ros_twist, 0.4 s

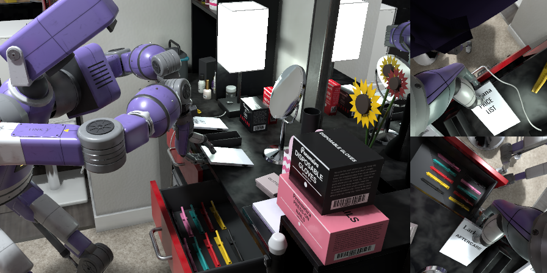R 463 279 160, 56 56 -61, -43 -43 -79, 13, tips 15 31 124, 21 62 126, 4 55 125, -13 62 121. L 305 441 162, 51 50 -69, 49 49 72, 7, tips 15 -35 123, 21 -57 125, 4 -57 125, -13 -60 121. Camera 933 -679 797, -40 79 -47, 89 45 1

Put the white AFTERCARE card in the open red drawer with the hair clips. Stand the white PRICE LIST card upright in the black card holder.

right_twist: {linear: {x: 0.000, y: -0.080, z: 0.124}, angular: {x: 0.18, y: -0.18, z: 0.00}}
right_gripper: {position: 0.000}
right_thumb: {thumb_x: 0.004, thumb_y: 0.036, thumb_z: -0.009}
right_index: {index_x: -0.001, index_y: -0.023, index_z: -0.006}
right_middle: {middle_x: 0.000, middle_y: -0.006, middle_z: -0.004}
right_ring: {ring_x: 0.000, ring_y: 0.000, ring_z: 0.000}
left_twist: {linear: {x: 0.041, y: 0.036, z: 0.171}, angular: {x: -0.04, y: 0.01, z: 0.05}}
left_gripper: {position: 0.000}
left_thumb: {thumb_x: 0.001, thumb_y: -0.011, thumb_z: -0.004}
left_index: {index_x: 0.000, index_y: 0.014, index_z: -0.005}
left_middle: {middle_x: 0.001, middle_y: 0.012, middle_z: -0.005}
left_ring: {ring_x: 0.000, ring_y: 0.006, ring_z: -0.002}
